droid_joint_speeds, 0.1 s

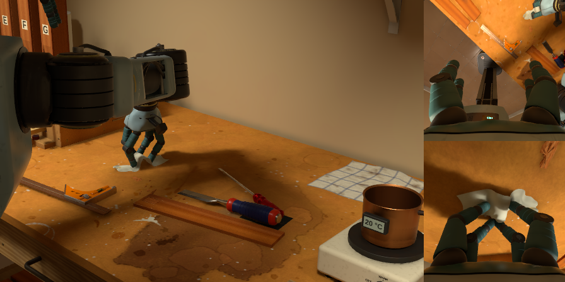R joints 80 30 -96 44 -85 67 69, 645 -286 898, 14 9 -99, -55 83 0, 29, tips 19 -14 130, 19 31 131, -19 6 133, -19 -5 133. L joints 133 -13 -114 42 -38 101 -38, 470 -71 1258, 0 0 -100, 0 -100 0, 112, tips 19 66 131, 19 -66 131, -19 -66 131, -19 66 131. Torso joints 743. Camera -824 -377 1496, 93 -5 -36, -5 -100 1

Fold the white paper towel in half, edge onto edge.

[0.01, 0.03, 0.00, 0.05, -0.01, 0.00, 0.02, 1.00, 0.005, 0.061, -0.038, 0.000, -0.102, -0.054, 0.000, -0.084, -0.092, 0.000, 0.086, -0.092, 0.02, 0.02, 0.01, 0.04, 0.00, -0.01, 0.02, 0.00, 0.000, 0.000, 0.000, 0.000, 0.000, 0.000, 0.000, 0.000, 0.000, 0.000, 0.000, 0.000, 0.001]
